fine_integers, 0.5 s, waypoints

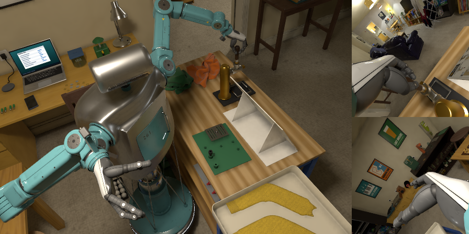R 409 -359 641, 93 37 0, 35 -89 -29, 96, tips 15 -12 123, 21 106 124, 4 106 125. L 245 667 321, 0 0 -100, -77 -64 -1, 9, tips 19 -36 123, 23 -55 122, 7 -64 125. Base. Camera 695 -556 1223, -42 54 -73, 85 51 -11
40898,-35850,64090,-19381,-785,-18333,9600,1504,-1192,12311,2122,10562,12425,404,10620,12531,24529,66731,32068,-28393,13334,-35,927,1886,-3559,12262,2262,-5539,12237,664,-6432,12476,0,0,0

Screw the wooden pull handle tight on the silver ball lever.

40827,-35743,64145,-19381,-795,-18342,9600,1501,-1189,12311,2123,10560,12426,403,10618,12532,24283,67155,32068,-30368,8108,30,2907,1566,-2316,12366,2315,-6943,12432,667,-7399,12449,-10,-10,3
